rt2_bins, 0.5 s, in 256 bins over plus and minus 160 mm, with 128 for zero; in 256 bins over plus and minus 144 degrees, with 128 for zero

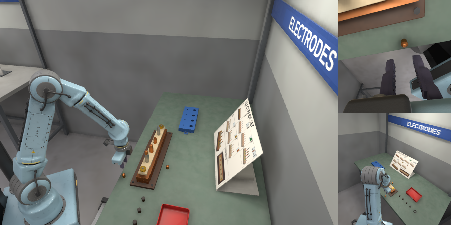R 436 52 953, 0 0 -100, -57 -82 -1, 28. Base. Camera 361 -713 1734, 31 77 -56, 92 -38 -1

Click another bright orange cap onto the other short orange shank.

0 120 125 90 128 128 128 157 128 128 128
